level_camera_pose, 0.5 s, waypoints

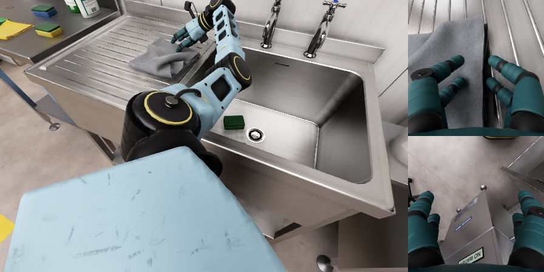R 426 269 -177, 0 100 0, -34 0 94, 112, tips 19 -66 131, 19 66 131, -19 66 131, -19 -66 131. L -99 373 742, -72 65 24, 49 22 85, 32, tips 18 24 131, 19 -24 131, -19 -24 131, -19 24 131. Camera 1302, 0 80 59, 100 0 0
R607567206500600500466500594112t500500500i500500500m500500500r500500500 L475593436428565524549522585032t500500500i500500500m500500500r500500500

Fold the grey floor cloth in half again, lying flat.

L475594436429566525549521585032r500501500
